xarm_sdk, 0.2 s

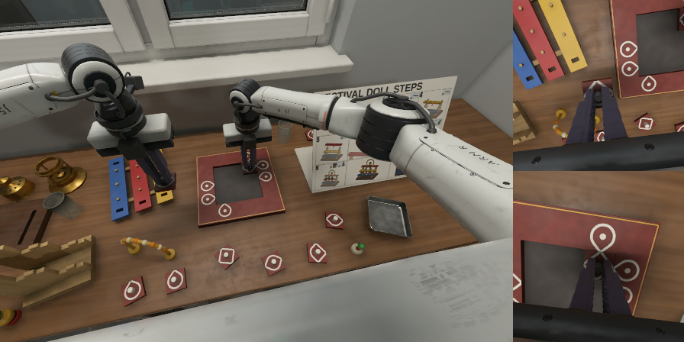R 559 -73 33, 0 0 -100, 0 -100 0, 11. L 457 151 168, 0 0 -100, 0 -100 0, 11. Base. Head -11 54. Camera 141 -14 582, 57 -11 -81, -20 -98 0
right.set_servo_cartesian([558.9, -73.0, 33.2, -179.9, 0.1, -0.2])
right.set_gripper_position(74)
left.set_servo_cartesian([457.5, 151.2, 168.3, -180.0, -0.2, -0.1])
left.set_gripper_position(74)
base.move(0.0, 0.0, 0.0)
head.move(-11.4, 54.4)

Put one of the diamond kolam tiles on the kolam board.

right.set_servo_cartesian([559.0, -73.2, 33.0, -180.0, 0.2, -0.2])
right.set_gripper_position(214)
left.set_servo_cartesian([457.7, 150.9, 168.6, -180.0, -0.2, -0.1])
left.set_gripper_position(51)
